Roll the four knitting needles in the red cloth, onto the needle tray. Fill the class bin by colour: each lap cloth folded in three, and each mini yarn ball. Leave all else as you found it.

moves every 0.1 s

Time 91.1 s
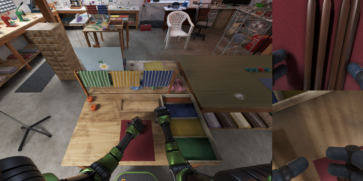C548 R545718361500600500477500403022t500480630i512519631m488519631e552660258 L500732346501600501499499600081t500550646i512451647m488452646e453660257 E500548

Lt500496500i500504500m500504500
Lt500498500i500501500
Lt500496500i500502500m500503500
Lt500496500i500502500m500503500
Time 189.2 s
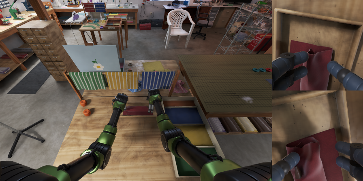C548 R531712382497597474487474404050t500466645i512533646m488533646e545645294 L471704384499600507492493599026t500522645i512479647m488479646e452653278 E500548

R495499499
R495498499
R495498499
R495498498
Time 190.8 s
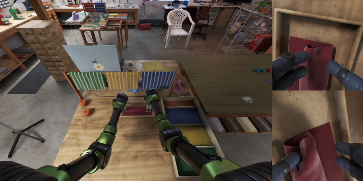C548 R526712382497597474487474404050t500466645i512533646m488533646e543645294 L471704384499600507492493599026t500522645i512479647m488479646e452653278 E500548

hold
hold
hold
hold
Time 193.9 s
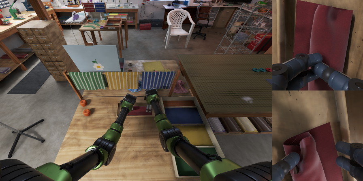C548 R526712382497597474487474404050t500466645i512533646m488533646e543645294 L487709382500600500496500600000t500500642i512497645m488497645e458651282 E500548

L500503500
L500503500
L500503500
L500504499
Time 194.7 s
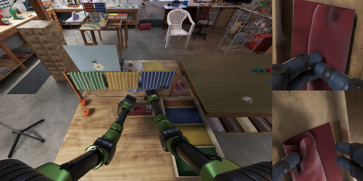C548 R526712382497597474487474404050t500466645i512533646m488533646e543645294 L487712382500600500496500600000t500500642i512497645m488497645e458650283 E500548

hold
hold
hold
hold
L500500499
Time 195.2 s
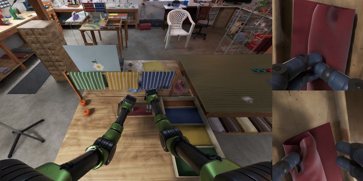C548 R526712382497597474487474404050t500466645i512533646m488533646e543645294 L487712382500600500496500600000t500500642i512497645m488497645e458650283 E500548

L500501499
hold
hold
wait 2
R499499499
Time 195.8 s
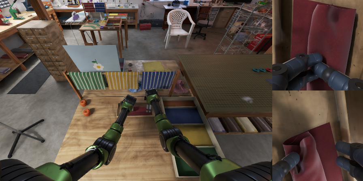C548 R526712382497597474487474404050t500466645i512533646m488533646e543645294 L487713382500600500496500600000t500500642i512497645m488497645e458650283 E500548

R498499499
R497499499
R497499499
R496499499
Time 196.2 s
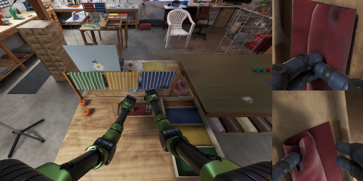C548 R525712382497597474487474404050t500466645i512533646m488533646e542644294 L487713382500600500496500600000t500500642i512497645m488497645e458650283 E500548

R496498499
R496498499
R496498499
R496499499
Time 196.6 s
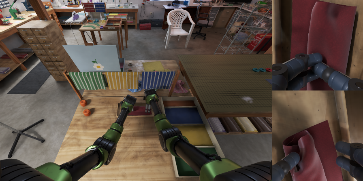C548 R524711382497597474487474404050t500466645i512533646m488533646e542644295 L487713382500600500496500600000t500500642i512497645m488497645e458650283 E500548

R496499499
R496499499
R496499499
R496499499
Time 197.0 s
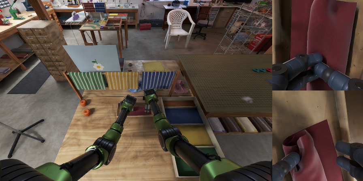C548 R523711382497597474487474404050t500466645i512533646m488533646e541644295 L487713382500600500496500600000t500500642i512497645m488497645e458650283 E500548

hold
Rt500500501
hold
hold
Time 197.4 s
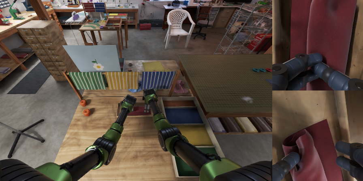C548 R522711382497597474487474404050t500466646i512533646m488533646e541644295 L487713382500600500496500600000t500500642i512497645m488497645e458650283 E500548

hold
hold
Rt500500499
L500500499
L500502499
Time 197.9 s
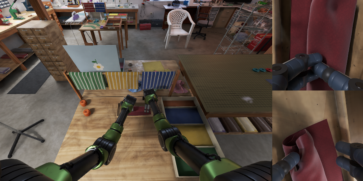C548 R522711382497597474487474404050t500466645i512533646m488533646e541644295 L487713382501600500496500600000t500500642i512497645m488497645e458650283 E500548

hold
L500502499
hold
hold
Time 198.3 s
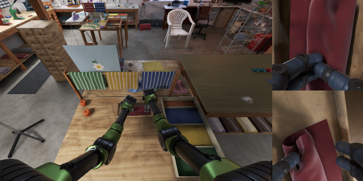C548 R522711382497597474487474404050t500466645i512533646m488533646e541644295 L487713382500600500496500600000t500500642i512498645m488497645e458650283 E500548

hold
R499499499
R498499499
R497499499
R497499499
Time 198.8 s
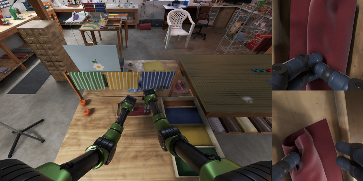C548 R522711382497597474487474404050t500466645i512533646m488533646e541644295 L487713382500600500496500600000t500500642i512498645m488497645e458650283 E500548

R496498499
R496498499
R496498499
R496499499
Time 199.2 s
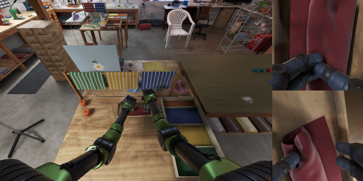C548 R520711382497597474487474404050t500466645i512533646m488533646e540644295 L487713382500600500496500600000t500500642i512498645m488497645e458650283 E500548

R496499498
R496499498
R497499499
R497499499
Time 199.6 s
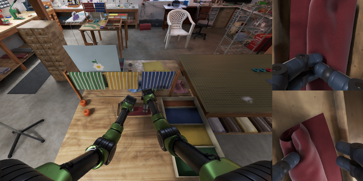C548 R519711382497597474487474404050t500466645i512533646m488533646e540644295 L487713382500600500496500600000t500500642i512498645m488497645e458650283 E500548

hold
hold
hold
R501497499 L500498499
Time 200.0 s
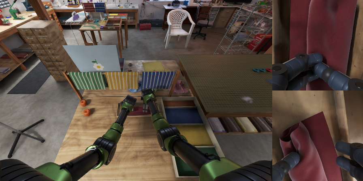C548 R519711382497597474487474404050t500466645i512533646m488533646e540643295 L487713382500600500496500600000t500500642i512498645m488497645e458650283 E500548

R502494499 L500495499
R503491499 L500492499
R504488500 L499489500
R504487501501500500500 L499487501
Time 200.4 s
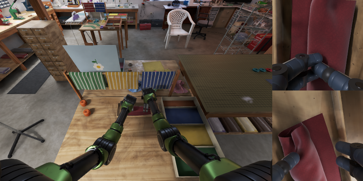C548 R520708382497597475487474404050t500466645i512533646m488533646e540644295 L487711382500600500496500600000t500500642i512498645m488497645e458651282 E500548

R503488502502499500500 L498487503
R501490504504499500500 L497488505
R499493506506498499500 L495490508
R498495508508497499500 L494491509
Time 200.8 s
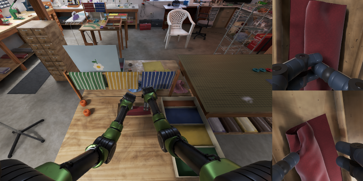C548 R520705384498598479488479403050t500466645i512533646m488533646e540644294 L486708384500600500496500600000t500500642i512498645m488497645e458650284 E500548

R497496508509497499500 L493492509
R496496508509497499500 L494492509
R496496507508497499500 L494493509
R497497506507497499500 L495493508
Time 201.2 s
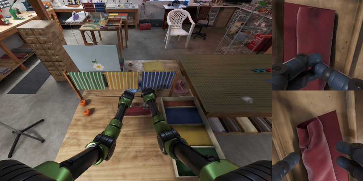C548 R519704387499599489492489401050t500466645i512533646m488533646e540646292 L484705388501600500496500600000t500500642i512498645m488497645e458648287 E500548

R499498505506498500500 L495495506
L497496503
R500499501
hold
hold
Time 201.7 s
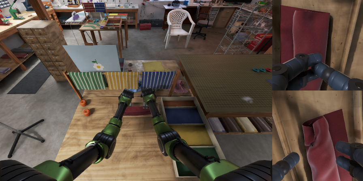C548 R519704388499600493493493401050t500466645i512533646m488533646e540647291 L483704389500600500496500600000t500500642i512498645m488497645e458648288 E500548

R498500498499500500500 L500500497499500500500t500483489m500515492
R496500496497500500500 L500500495496499500500t500494495i500505496m500504496
R494501494495500500500 L499501493493499500500t500516502i500486501m500486501
R492501493494500500500 L499500492491499499500t500527503i500471502m500474502
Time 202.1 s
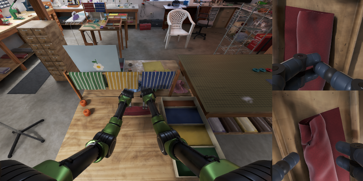C548 R517704387499599489493489401050t500466645i512533646m488533646e540646292 L483705388501600495495505600000t500506643i512493645m488492645e458647289 E500548

R491501492493501500500 L498501491490499499500t500531503m500477502
R490501492492501501500 L498500490490500499500t500522502i500480501m500480501
R490502491492501501500 L498501489490500500500m500489500
R491502491492501501500 L498501490490499500500
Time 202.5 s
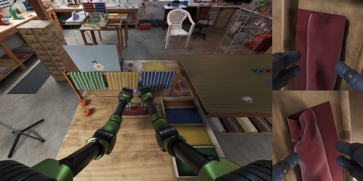C548 R514705384499598480492480402050t500466645i512533646m488533646e538644294 L482705384501599484495516599048t500533646i512468647m488469646e458645292 E500548

R491502492493500501500 L499501491490499500500
R493503494494500500500 L499503492492499500500i500499500
R496505496 L499504495495500500500
R498505497 L500505496
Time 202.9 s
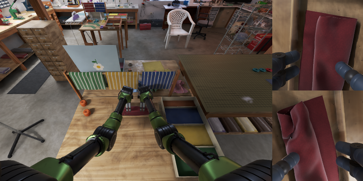C548 R512707383498597474492474404050t500466645i512533646m488533646e537642297 L482706382502597475494525597049t500534646i512467647m488467646e459643295 E500548

R500506497 L500505497
R500506498 L500506497
R500506498 L500506498
R500506498 L500506499
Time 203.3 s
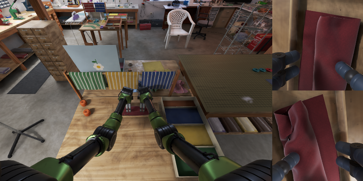C548 R512709382498597474492474404050t500466645i512533646m488533646e537641297 L482709381502597475494525597050t500534646i512467647m488467646e459643295 E500548

R500506498 L500506499
R500506498 L500506498
R500505498 L500505498
R500504498t500500501 L500504499
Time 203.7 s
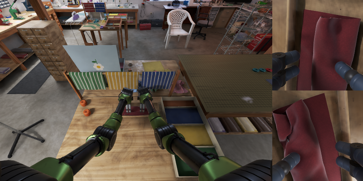C548 R512710383498597475492475404049t500467645i512533646m488533646e537641297 L482711381502597475494525597049t500533646i512467647m488467646e459643295 E500548

R501504498t500499501 Lt500501500
L500502499t500502500
hold
Rt500497501 Lt500503500
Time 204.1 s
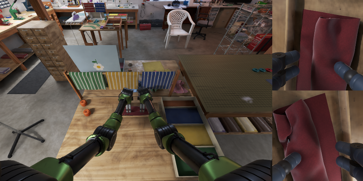C548 R512711383498597475492475404048t500468645i512533646m488533646e537641298 L482711382502597475494525597048t500532645i512467647m488467646e459643296 E500548

Lt500504500
R500502498t500495501
Lt500505501
R500502497t500495501 L500500498
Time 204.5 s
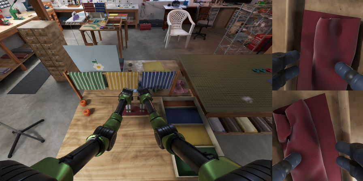C548 R512711383498597475492475404048t500468645i512533646m488533646e537642298 L482711382502597476494525597049t500533645i512467647m488467646e459643296 E500548

R500501496t500494501 L500500497
R501501494 L500500495t500504501
R501501493t500494501 L501500494
R501501492 L501500493
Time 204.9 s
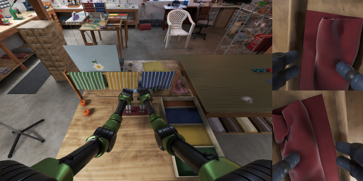C548 R512711381498597475492475404050t500466646i512533646m488533646e537642296 L482711380502597475494525597051t500535646i512467647m488467646e458644294 E500548

R500501492 L500500493
R500501492 L500500493
R500502492 L500500493
R501501492t500498500 L500500492
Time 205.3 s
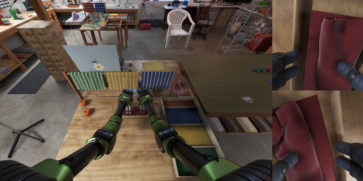C548 R512711379498597475492475404053t500463646i512533646m488533646e537644294 L482711378502597475494525597053t500537646i512467647m488467646e458645292 E500548

R500501492t500499500 L500500493t500499500
R500502491 L500499493
R500502491t500501500 L500500493t500498500
Rt500502500 L500499493t500498500
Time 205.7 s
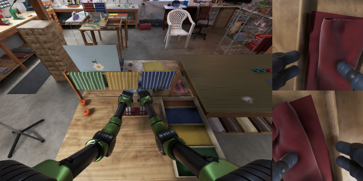C548 R512711377498597475492475404053t500463646i512533646m488533646e538645292 L482711376502597475494525597052t500536646i512467647m488467646e458647290 E500548

R500501494t500502500 Lt500498500
Rt500502500 L500499497t500498500
Rt500502500 Lt500498500
Rt500502500
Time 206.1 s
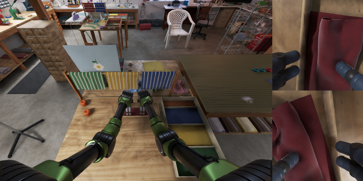C548 R512711376499597475492475404051t500465646i512533646m488533646e538646291 L482711375502597475494525597050t500534646i512467647m488467646e458647289 E500548

Rt500502500 Lt500500499
hold
hold
hold
hold
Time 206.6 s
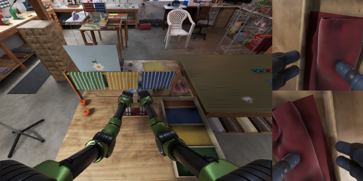C548 R512711376499597475492474404050t500466646i512533646m488533646e538646291 L482711375502597475494525597050t500534645i512467647m488467646e458647289 E500548

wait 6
R500500497 L500499498
R500500495 L500500497
R500501493 L500500495
R500501492 L500499494
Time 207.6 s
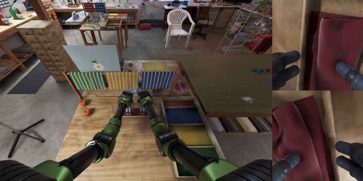C548 R512711375498597475492474404050t500466646i512533646m488533646e538647290 L482711375502597475494525597050t500534645i512467647m488467646e457648288 E500548

R500501492 L500499493
R500501491t500499500 L500499492
R500501491 L500500493
R500501491 L500500493
